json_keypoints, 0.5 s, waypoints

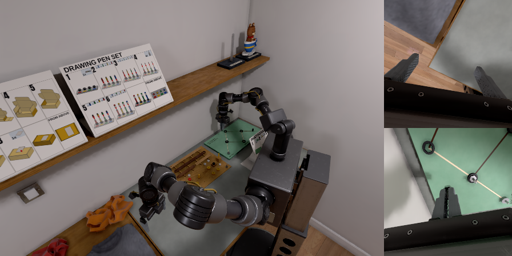R 540 -537 119, 0 0 -100, -96 28 0, 4. L 446 449 310, 0 0 -100, 0 -100 0, 110. Base. Camera 7 826 1201, 42 -69 -59, -87 -49 -4
{"right": {"points": [540.3, -537.8, 238.8, 552.0, -540.9, 118.8, 528.8, -534.0, 118.8]}, "left": {"points": [446.4, 448.6, 430.1, 446.4, 383.5, 310.1, 446.4, 513.5, 310.1]}, "base": [0.0, 0.0, 0.000]}

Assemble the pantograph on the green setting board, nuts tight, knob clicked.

{"right": {"points": [542.3, -621.4, 226.0, 552.2, -624.4, 106.0, 532.8, -618.7, 106.0]}, "left": {"points": [446.5, 448.5, 430.1, 446.6, 383.4, 310.1, 446.6, 513.4, 310.1]}, "base": [-0.1, 0.0, 0.000]}
